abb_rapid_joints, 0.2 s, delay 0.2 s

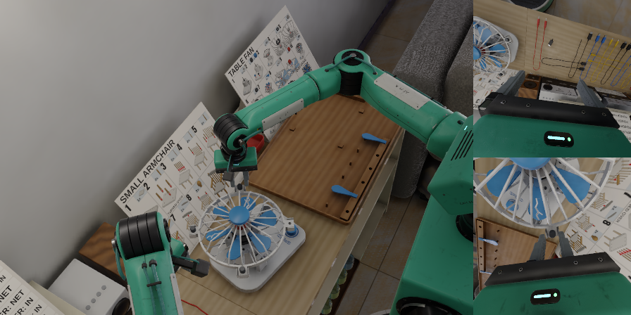R joints 92 26 -91 88 -89 90 -58, 637 -93 208, 0 0 -100, 87 50 0, 27. L joints 106 56 -76 101 105 -115 49, 537 335 428, 0 0 -100, 0 100 0, 110. Torso joints 608. Base. Camera 140 598 1322, 37 -53 -76, -87 -47 -10
T_ROB_R: MoveAbsJ [91.7,26.3,-90.8,87.9,-88.8,89.8,-58.4], vmax, fine, tool0;
T_ROB_R: g_MoveTo 27.2;
T_ROB_L: MoveAbsJ [105.9,56.3,-75.7,100.6,104.9,-114.9,48.8], vmax, fine, tool0;
T_ROB_L: g_MoveTo 110.0;
Set_torso [607.7];
Set_base [0.0,0.0,0.0];

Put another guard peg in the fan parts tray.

T_ROB_R: MoveAbsJ [90.7,26.3,-91.3,87.9,-89.7,88.9,-58.4], vmax, fine, tool0;
Set_base [0.0,0.1,0.0];
